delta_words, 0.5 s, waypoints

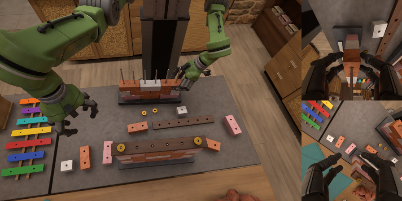R -203 452 180, 0 100 0, 67 0 74, 48, tips 18 -32 147, 18 32 146, -18 33 147, -18 -32 147. L 144 639 443, -46 89 -1, 3 0 -100, 38, tips 19 27 146, 18 -27 146, -18 -27 146, -18 28 146. Base. Camera 782, 2 88 48, 100 -2 0

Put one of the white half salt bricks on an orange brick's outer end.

R right 0 open 1i500500500m500500500r500500500 L right 0 open 10t500505500i500496500m500495500r500505500 B500500500
